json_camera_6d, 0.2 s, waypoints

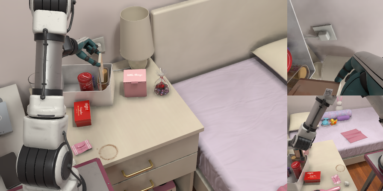R -185 -151 1508, 74 48 47, -4 -68 74, 39, tips 16 10 125, 15 83 125, 6 45 63, -10 42 56. Camera 1823, -4 -73 -68
{"arm": {"position": [-0.185, -0.151, 1.508], "rotation": [-0.671, 0.564, 0.482, -0.039, -0.676, 0.736], "gripper": 0.039, "thumb": [0.016, 0.010, 0.125], "index": [0.015, 0.083, 0.125], "middle": [0.006, 0.045, 0.063], "ring": [-0.010, 0.042, 0.056]}}

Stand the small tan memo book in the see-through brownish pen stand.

{"arm": {"position": [-0.185, -0.145, 1.513], "rotation": [-0.670, 0.568, 0.477, -0.038, -0.668, 0.743], "gripper": 0.024, "thumb": [0.016, 0.027, 0.123], "index": [0.016, 0.066, 0.124], "middle": [0.006, 0.045, 0.063], "ring": [-0.010, 0.042, 0.056]}}
